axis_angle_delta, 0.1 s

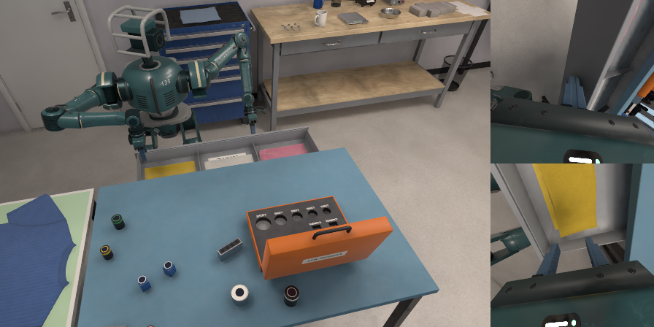R 311 -93 842, 0 0 -100, 100 -1 0, 50. L 183 465 736, 64 0 -77, 77 -1 64, 0. Base. Camera 1543 155 1857, -71 14 -69, 21 98 -3

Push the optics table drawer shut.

right position: 0.0 0.0 0.0
left position: 0.8 -0.1 0.1; rotation: -0.01 -0.91 -0.41 0.2
base: 0.0 0.0 0.0
